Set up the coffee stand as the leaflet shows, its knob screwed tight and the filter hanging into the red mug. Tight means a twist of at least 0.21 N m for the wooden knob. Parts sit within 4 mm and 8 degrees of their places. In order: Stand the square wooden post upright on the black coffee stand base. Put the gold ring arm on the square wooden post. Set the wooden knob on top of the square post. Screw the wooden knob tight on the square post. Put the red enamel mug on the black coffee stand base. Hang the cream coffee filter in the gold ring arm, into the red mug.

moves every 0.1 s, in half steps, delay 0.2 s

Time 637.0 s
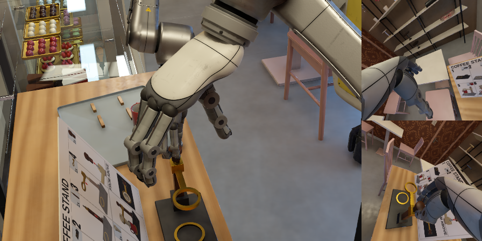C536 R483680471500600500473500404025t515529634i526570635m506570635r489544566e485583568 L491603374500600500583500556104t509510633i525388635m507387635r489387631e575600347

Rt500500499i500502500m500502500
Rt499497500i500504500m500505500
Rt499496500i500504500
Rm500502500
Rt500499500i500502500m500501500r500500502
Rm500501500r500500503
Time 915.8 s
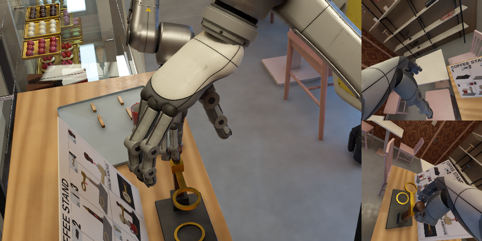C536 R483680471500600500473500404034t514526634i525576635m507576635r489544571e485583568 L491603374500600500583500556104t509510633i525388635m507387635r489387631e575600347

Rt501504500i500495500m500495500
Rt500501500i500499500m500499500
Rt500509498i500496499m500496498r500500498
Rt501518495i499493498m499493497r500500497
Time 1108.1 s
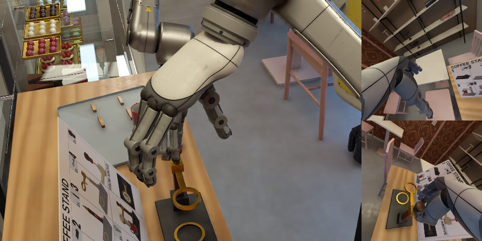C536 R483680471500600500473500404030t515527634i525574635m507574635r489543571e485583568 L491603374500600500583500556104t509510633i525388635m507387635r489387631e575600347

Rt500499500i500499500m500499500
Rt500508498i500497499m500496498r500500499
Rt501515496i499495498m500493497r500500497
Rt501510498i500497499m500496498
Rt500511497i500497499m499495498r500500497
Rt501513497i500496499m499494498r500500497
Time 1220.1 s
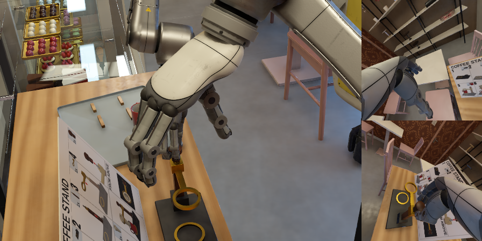C536 R483680471500600500473500404026t515529634i525571635m507571636r489543571e485583568 L491603375500600500583500556104t509510633i525388635m507387635r489387631e575600347

Rt502519494i499493497m499492496
Rt501519495m499491497r500500497
Rt501515496i499494499m499492498r500500497
Rt501514497m500493498r500500497
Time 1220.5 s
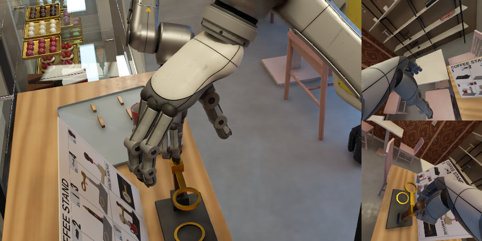C536 R483680471500600500473500404022t515531633i525569634m506569635r489544568e485583568 L491603375500600500583500556104t509510633i525388635m507387635r489387631e575600347

Rt501514496r500500497
Rt501514496r500501497
Rt500507498i500497499m500496499r500500499
Rt500501500i500501500m499500500r500500502
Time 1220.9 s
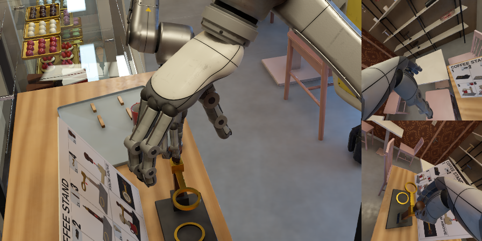C536 R483680471500600500473500404022t515531634i525569635m507569635r489544564e485583568 L491603375500600500583500556104t509510633i525388635m507387635r489387631e575600347

Rt500499500m500501500
Ri500501500
Ri500501500m500501500
Rt500499500i500502500m500501500
Rt499496500i500504500m500505500
Rm500504500
Rm500504500
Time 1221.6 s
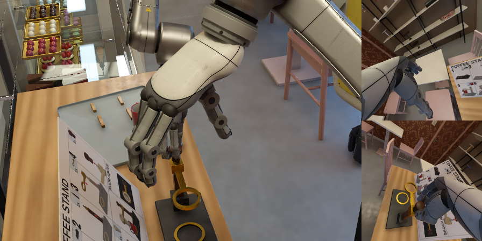C536 R483680471500600500473500404027t515528634i526572635m506571635r489544566e485583568 L491603374500600500583500556104t509510633i525388635m507387635r489387631e575600347

Rt500499500i500502500r500500502
Rr500500504
hold
hold
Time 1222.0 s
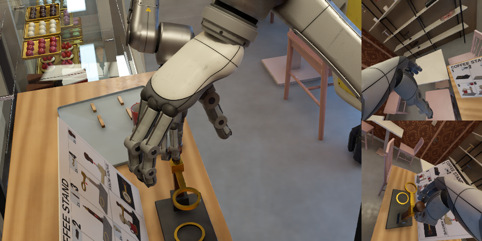C536 R483680471500600500473500404035t514525634i526576635m506576635r489544568e485583568 L491603374500600500583500556104t509510633i525388635m507387635r489387631e575600347

Rr500500501
Rt500503500i500498500m501496500
Rt501505500i500496500m501495500r500500501
Rm500495500
Rt501504500i500496500m500496500
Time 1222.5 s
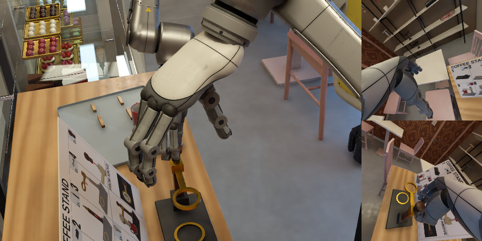C536 R483680471500600500473500404030t515527634i526574635m507573635r489544571e485583568 L491603374500600500583500556104t509510633i525388635m507387635r489387631e575600347

Rt500499500i500496500
Rt500503499i499500500m500498499
Rt501510497i499498499m500495497r500500497
Rt501511497m500495498
Rt501510498i500497499r500500497
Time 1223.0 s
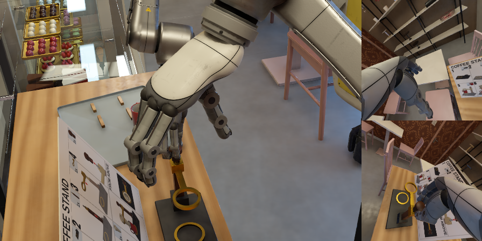C536 R483680471500600500473500404025t515530634i525571635m507570635r489544571e485583568 L491603374500600500583500556104t509510633i525388635m507387635r489387631e575600347

Rt501512497i500496499m499494498r500500497
Rt501514497i500495499m499493498r500500497
Rt501515496i499494499m499492497r500500497
Rt501515496m500492497r500500497
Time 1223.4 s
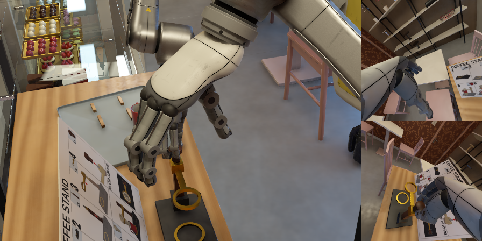C536 R483680471500600500473500404023t515531633i525570635m506570635r489544566e485583568 L491603375500600500583500556104t509510633i525388635m507387635r489387631e575600347

Rt500507498i499497499m500496498r500500499
Rt500499500i500500499m500501500r500500502
Ri500501500
Ri500501500m500501500
Rt500500499i500502500m500501500
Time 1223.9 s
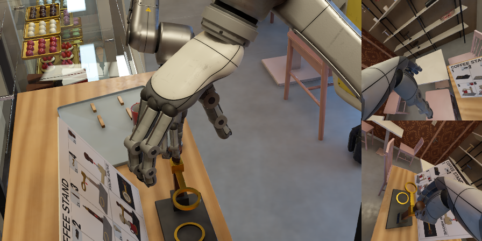C536 R483680471500600500473500404025t515530634i525570634m506570635r489544566e485583568 L491603374500600500583500556104t509510633i525388635m507387635r489387631e575600347

Rt500499500m500502500
Rt500497500i500503500m500504500
Rm500503500
Rm500502500
Ri500502500m500502500r500500502
Rt500499500r500500503
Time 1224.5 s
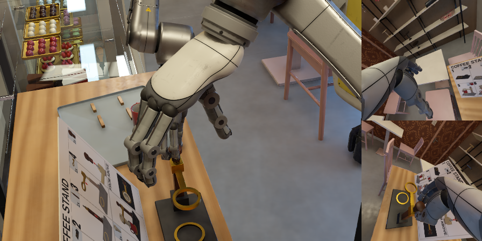C536 R483680471500600500473500404032t515526634i525574635m506575635r489544567e485583568 L491603374500600500583500556104t509510633i525388635m507387635r489387631e575600347

Ri500502500r500500504
Rt500499501i500501501
hold
Rt500502500i500499500m500497500
Rt501505500i500495500m500496500
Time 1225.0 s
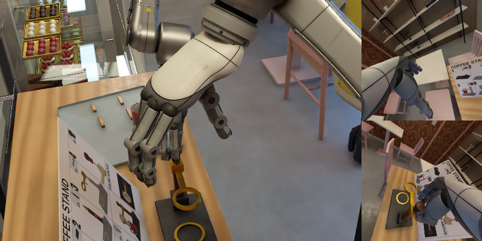C536 R483680471500600500473500404035t514525634i525576635m506576635r489544571e485583568 L491603374500600500583500556104t509510633i525388635m507387635r489387631e575600347

Rt501506500m500496500
Ri500496500m501496500
Rt500500499i501500500m501500500
Rt500506498i500498499m500498499r500500499
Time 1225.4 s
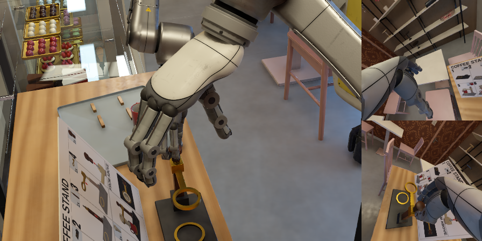C536 R483680471500600500473500404026t515530635i525571635m507571635r489544571e485583568 L491603375500600500583500556104t509510633i525388635m507387635r489387631e575600347

Rt501514496i499494499m499495498r500500497
Rt501513497i499495499
Rt500510498m500496499r500500497
Rt500512497i499495498m500495498r500500497
Rt501514496i499494498m500494498r500500497
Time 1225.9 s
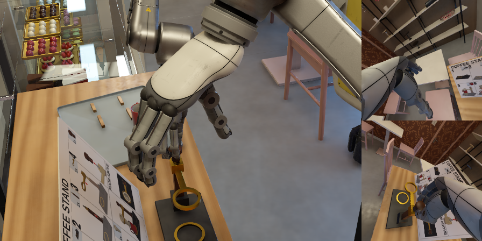C536 R483680471500600500473500404023t515531634i525570635m506570635r489544568e485583568 L491603375500600500583500556104t509510633i525388635m507387635r489387631e575600347

Rt501515496r500500497
Rt501517495i499493498m500493497r500501497
Rt500508498i500496499m500496499r500500499
Rt500499500i499500500m500501500r500500502
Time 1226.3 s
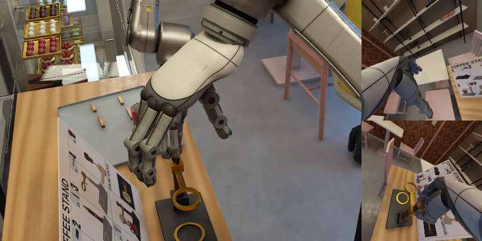C536 R483680471500600500473500404022t515532634i525570635m506570634r489544564e485583568 L491603375500600500583500556104t509510633i525388635m507387635r489387631e575600347

Ri500501500
Rt500499500i500501500m500501500
Ri500501500m500501500
Rt500499500i500502500m500502500
Rt500497500i500503500m500503500
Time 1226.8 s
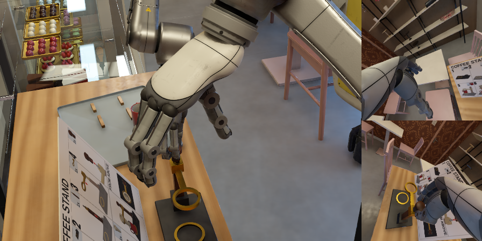C536 R483680471500600500473500404027t515529634i525571635m506572635r489544566e485583568 L491603374500600500583500556104t509510633i525388635m507387635r489387631e575600347

Rm500503500
hold
Rt500499500i500502500m500502500r500499503
Rt500499500r500499504
Rr500500504
Rt500499500i500501500
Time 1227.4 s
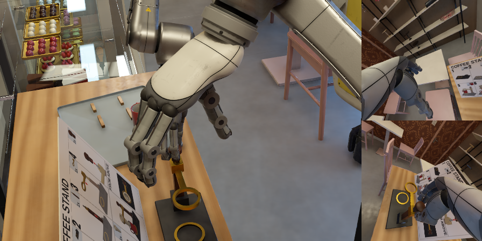C536 R483680471500600500473500404033t515526634i525575635m506575635r489544567e485583568 L491603374500600500583500556104t509510633i525388635m507387635r489387631e575600347

Rr500500502
Rt500503501i500498501m500498501
Rt501504501i500497501m500496501
Rt501504500i500496500
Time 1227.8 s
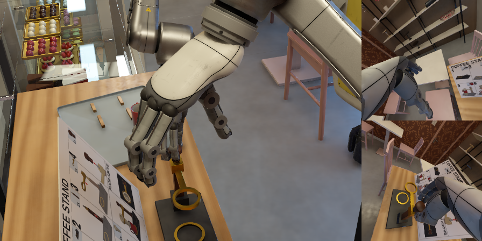C536 R483680471500600500473500404034t514526634i525576635m506576635r489543571e485583568 L491603374500600500583500556104t509510633i525388635m507387635r489387631e575600347

Rt501505500i500494500m500495500
Rt500505499i500497499m500498499
Rt501512497i500495499m500496498r500500498
Rt502520493i499493497m500492496r500500497
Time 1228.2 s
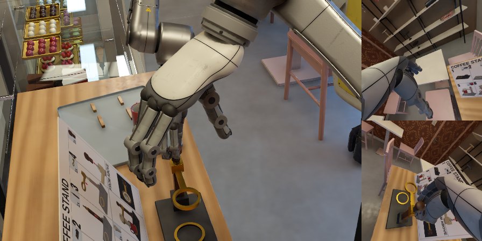C536 R483680471500600500473500404025t515530635i525570635m506571635r489543571e485583568 L491603375500600500583500556104t509510633i525388635m507387635r489387631e575600347

Rt502521493i499491497m500491496r500500497
Rt502521493i499490497m500490496r500500497
Rt502521493i499489497r500500497
Rt502522493i498489497m500490496r500500497
Rt502522493r500500497
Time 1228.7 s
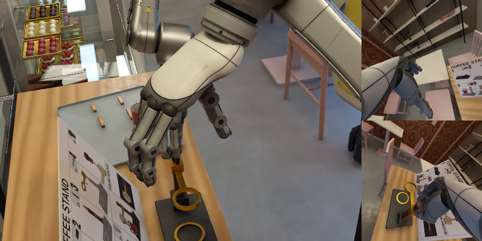C536 R483680471500600500473500404022t516532634i526570635m507570634r489543568e485583568 L491603375500600500583500556104t509510633i525388635m507387635r489387631e575600347

Rt502522493i498490497m499490497r500501497
Rt501511497i499495499m500495499r500500499
Rt500501500i501500500m501500500r500500502
Rt500499500m500501500
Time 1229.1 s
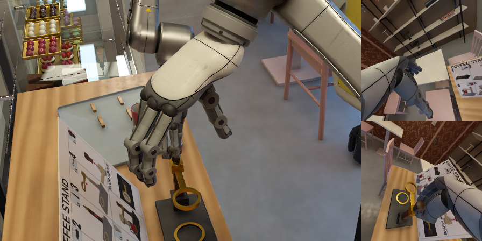C536 R483680471500600500473500404022t516532634i526569635m506570635r489544564e485583568 L491603375500600500583500556104t509510633i525388635m507387635r489387631e576600347

Ri500501500
Rt500500499i500501500m500501500
Ri500502500m500502500
Rt500497500i500504500m500505500
hold
Rt499497500m500502500
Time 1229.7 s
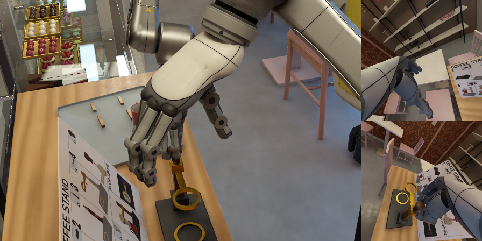C536 R483680471500600500473500404027t515529634i526571635m507572635r489544566e485583568 L491603374500600500583500556104t509510633i525388635m507387635r489387631e575600347

Ri500501500r500500502
Ri500502500r500500503
Rt500499500m500501500r500500504
Rr500500503
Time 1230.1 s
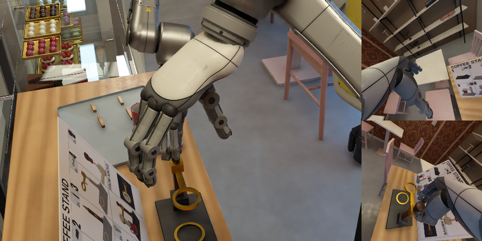C536 R483680471500600500473500404033t515526634i526575635m507576635r489544568e485583568 L491603374500600500583500556104t509510633i525388635m507387635r489387631e575600347

Rr500500502
Rt500503500i499497500m500496500
Rt501504500i499496500r500500501
Ri500496500m500495500
Rt500503500i500496500m500495500
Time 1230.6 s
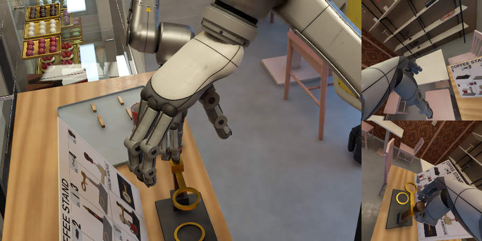C536 R483680471500600500473500404034t514526634i526576635m507576635r489544571e485583568 L491603375500600500583500556104t509510633i525388635m507387635r489387631e575600347

Rt500503500i500496500
Rt500499500i500501500m501500500
Rt500506499i500499500m500498499r500500499
Rt501513497i499496499m500495498r500500497
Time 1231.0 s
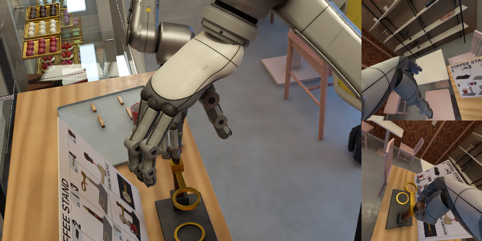C536 R483680471500600500473500404026t515529634i526571635m507571635r489544571e485583568 L491603374500600500583500556104t509510633i525388635m507387635r489387631e575600347

Rt501516496i499493498m499492497
Rt501515496r500500497
Rt501515496i499492498m499491497r500500497
Rt501515496i499493498r500500497
Rt501515495r500500497
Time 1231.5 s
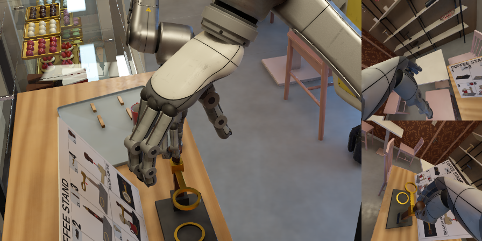C536 R483680471500600500473500404022t515531634i525569635m506570635r489544567e485583568 L491603375500600500583500556104t509510633i525388635m507387635r489387631e575600347

Rt501515496r500501497
Rt501514496m500493497r500501497
Rt500507499i500497500m500496499r500500499
Rt500500501i500500501m500499500r500499502
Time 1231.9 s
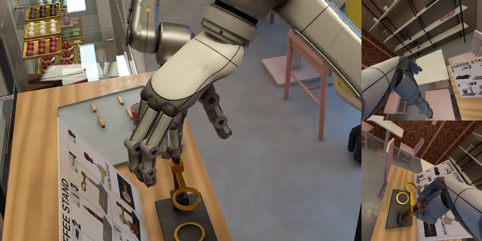C536 R483680471500600500473500404022t515531634i525569635m506569635r489545563e485583568 L491603375500600500583500556104t509510633i525388635m507387635r489387631e575600347

Rt500499500i500501500m500501500
hold
Rt500500499i500501499m500501499
Rt500499500i500502500m500501500
Rt499496500i500504500m500505500
Rm500504500
Rt500498500i500503500m500504500r500500501
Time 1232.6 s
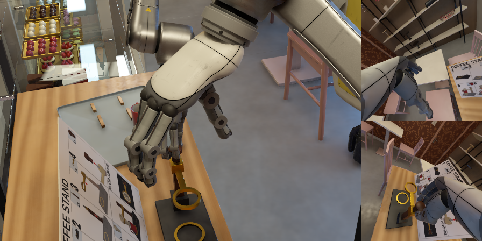C536 R483680471500600500473500404028t515528634i525572635m506572635r489544565e485583568 L491603374500600500583500556104t509510633i525388635m507387635r489387631e575600347

Rt500499500i500502500r500500503
Ri500502500r500500504
Rr500500504
Rr500500503
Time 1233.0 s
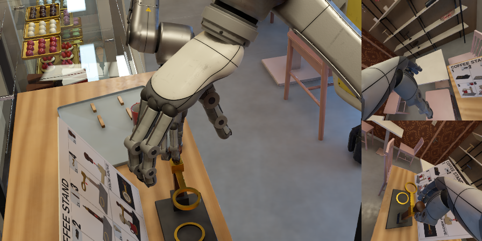C536 R483680471500600500473500404034t514525634i525575635m506576635r489543567e485583568 L491603374500600500583500556104t509510633i525388635m507387635r489387631e575600347

Rm501501500
Rt501503500i500498500m501497500r500500501
Rt501505500i500496500m500496500
Rm500496500
Rt501504500i500496500m500496500
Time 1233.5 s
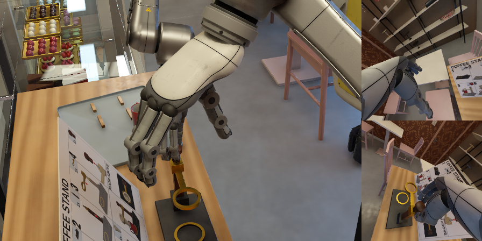C536 R483680471500600500473500404031t515527634i526574635m507574635r489543571e485583568 L491603374500600500583500556104t509510633i525388635m507387635r489387631e575600347

Rt500499500i500496500m500496500
Rt500499500i500499500m500499500
Rt501508498i500499500m500497499r500500499
Rt501514497i499497499m500495498r500500497
Rt501511497i499498499m500496498
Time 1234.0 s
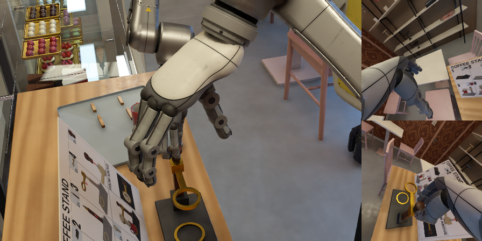C536 R483680471500600500473500404026t515528634i526570635m507570635r489543571e485583568 L491603375500600500583500556104t509510633i525388635m507387635r489387631e575600347

Rt501511498i499496499m499494498r500500497
Rt501513497i500494499m499493498r500500497
Rt501515496i499493498m500492497r500500497
Rt501515496r500500497
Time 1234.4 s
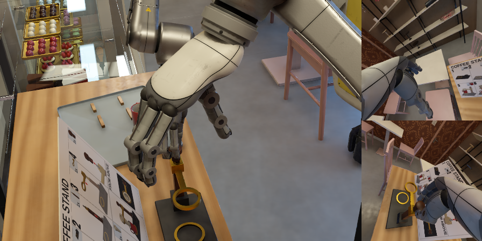C536 R483680471500600500473500404023t515531634i525570635m507570635r489543568e485583568 L491603375500600500583500556104t509510633i525388635m507387635r489387631e575600347

Rt500508498i499497499m500496499r500500499
Rt500501500i500501500m499500500r500500502
Rt500499500m499501500
Ri500501500m500501500
Rt500499500i500501500m500501500
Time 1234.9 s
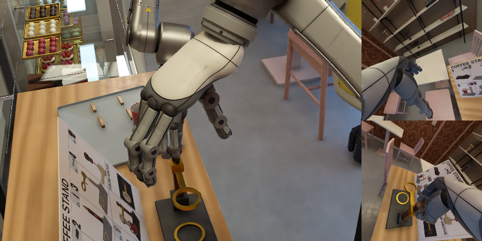C536 R483680471500600500473500404025t515529634i525571635m506571635r489543567e485583568 L491603375500600500583500556104t509510633i525388635m507387635r489387631e575600347

Ri500502500m500502500
Rt499496500i500504500m500504500
Rm500504500
hold
Ri500501500m500502500r500500502
Ri500501500r500500503
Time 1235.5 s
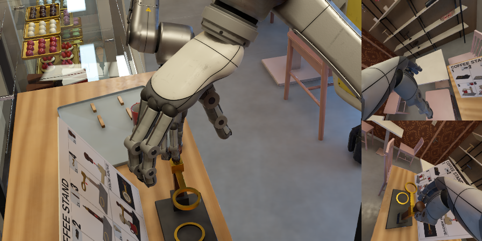C536 R483680471500600500473500404034t514525634i525575635m506575635r489543567e485583568 L491603374500600500583500556104t509510633i525388635m507387635r489387631e575600347

Rm501501500r500500503
Rr500500502
Ri500501500
Rt501504500i500498500m500497500r500500501
Rt501505500i500497500m500495500
Rt501505500
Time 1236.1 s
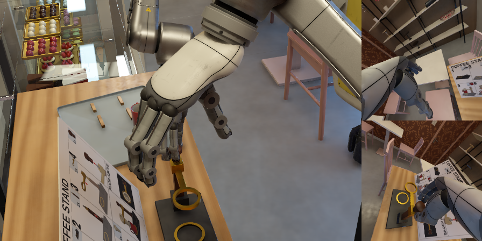C536 R483680471500600500473500404034t514526634i525576635m507576635r489543571e485583568 L491603374500600500583500556104t509510633i525388635m507387635r489387631e575600347

Rt501504500i500497500m500495500
Rt500499500i500497501
Ri500497501m500499500
Rt500501500i500501500
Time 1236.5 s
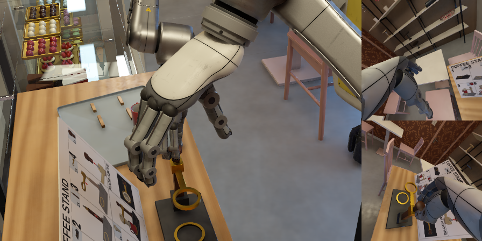C536 R483680471500600500473500404026t515529634i525572635m507571636r489543571e485583568 L491603375500600500583500556104t509510633i525388635m507387635r489387631e575600347

Rt501509498i500499499m500496498r500500499
Rt501513497i500497498m500494498r500500497
Rt501512497
Rt501512497i500496499m499494498r500500497
Rt500506499i500498500m500497499r500500499
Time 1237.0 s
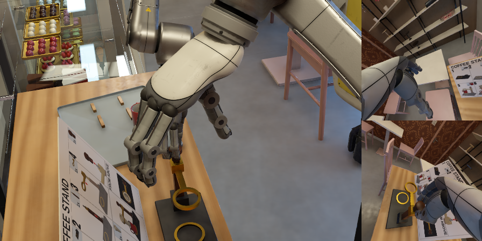C536 R483680471500600500473500404023t515531634i526570634m507570635r489543568e485583568 L491603375500600500583500556104t509510633i525388635m507387635r489387631e575600347

Rt500499500i500501500m500501500r500500502
hold
Rt500499500i500502500m500501500
Rt500499500m500501500
Rt500499500i500502500m500502500
Rt499497500i500503500m500504500
Rm500503500
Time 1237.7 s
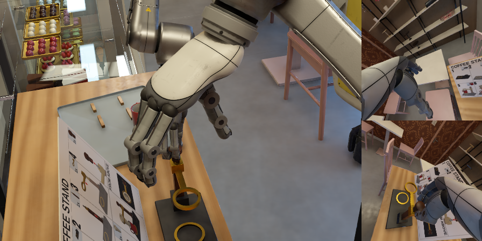C536 R483680471500600500473500404028t515528634i526572635m507572635r489543570e485583568 L491603374500600500583500556104t509510633i525388635m507387635r489387631e575600347

Rm500503500
Ri500501501r500500501
Rt500499500i500501501
Ri500501500m500501500
Ri500501500
hold
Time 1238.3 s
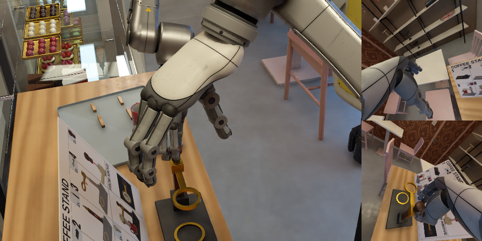C536 R483680471500600500473500404035t514525634i526576635m507577635r489543571e485583568 L491603374500600500583500556104t509510633i525388635m507387635r489387631e575600347

Rt501504500i500496500m500496500
Rt501505500i500495500m500495500
Ri500495500m500495500
Rt501504500i500496500m500495500
Rt500502500i500499500m500499500
Rt501511497i499496499m499496498r500500498
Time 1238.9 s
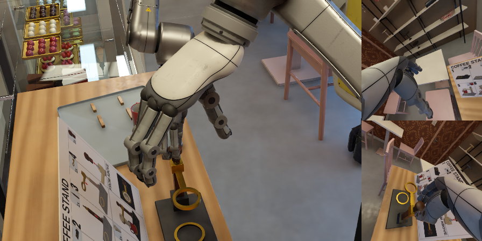C536 R483680471500600500473500404026t515529634i526571635m507572635r489543571e485583568 L491603375500600500583500556104t509510633i525388635m507387635r489387631e575600347

Rt502520494i498492497m499492496r500500497
Rt502521493i498491497m499491496r500500497
Rt502521493i499489497m500490496r500500497
Rt501515496i499492498m500493498r500500497
Rt501515496r500500497
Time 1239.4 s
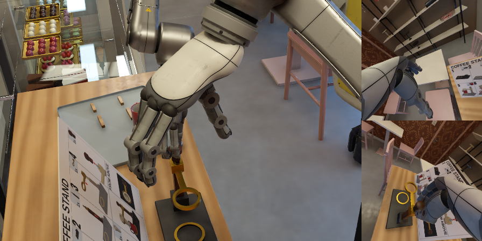C536 R483680471500600500473500404022t516532634i525569635m506570634r489544568e485583568 L491603375500600500583500556104t509510633i525388635m507387635r489387631e575600347

Rt500515496i499493498r500501497
Rt500514496m500494498r500501497
Rt500507498i500497499m500497499r500500499
Rt500501500i499500500m500500499r500499502
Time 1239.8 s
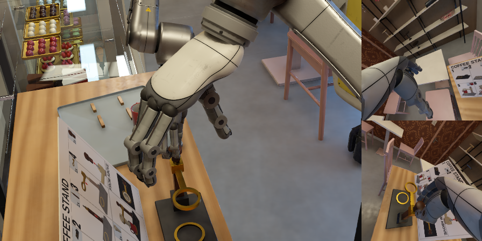C536 R483680471500600500473500404022t515531634i526569635m506570635r489544564e485583568 L491603375500600500583500556104t509510633i525388635m507387635r489387631e575600347

Rt500499500i500501500m500501500
hold
Ri500501500m500501500
Rt500499500i500502500m500502500
Rt499496500i500505500m500505500
Ri500504500m500504500
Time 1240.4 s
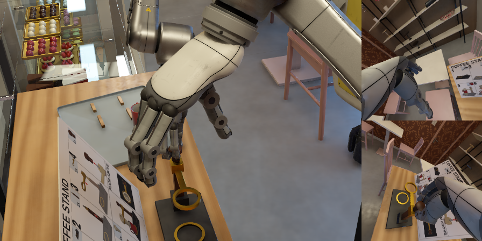C536 R483680471500600500473500404027t515529634i526571635m506572635r489543565e485583568 L491603374500600500583500556104t509510633i525388635m507387635r489387631e575600347

hold
Ri500501500r500500503
Ri500501500m500501500r500500504
Rr500500504
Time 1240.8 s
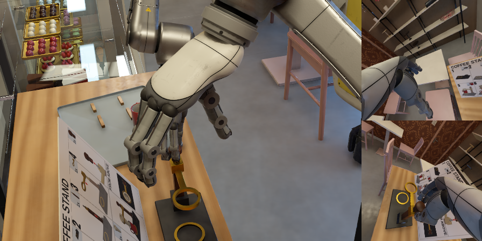C536 R483680471500600500473500404034t514525634i526575635m506576635r489543566e485583568 L491603374500600500583500556104t509510633i525388635m507387635r489387631e575600347

Ri500501500r500500503
hold
Rt501504500i500497500m500498500
Rt501505500i500496500m500496500r500500501
Ri500496500
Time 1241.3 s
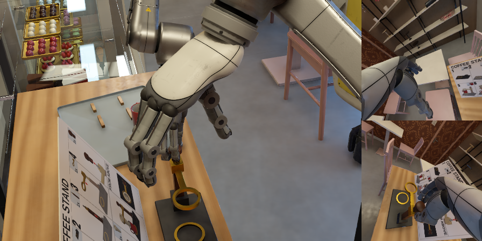C536 R483680471500600500473500404034t514526634i526576635m506576635r489543571e485583568 L491603374500600500583500556104t509510633i525388635m507387635r489387631e575600347

Rt501504500i500496500m500496500
Rt500499500i500496500m500496500
Rt500500499i500501500m500501500
Rt500507498i499498499m500499499r500500499
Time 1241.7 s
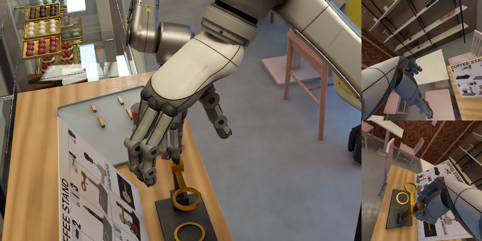C536 R483680471500600500473500404026t515529634i526570635m506571635r489543571e485583568 L491603375500600500583500556104t509510633i525388635m507387635r489387631e575600347

Rt501517496i499494498m500495498r500500497
Rt502524493i499490497m500490497
Rt502522493i499490497m500491497r500500497
Rt502522493i498489497m500490497r500500497
Rt502522493i498489497r500500497
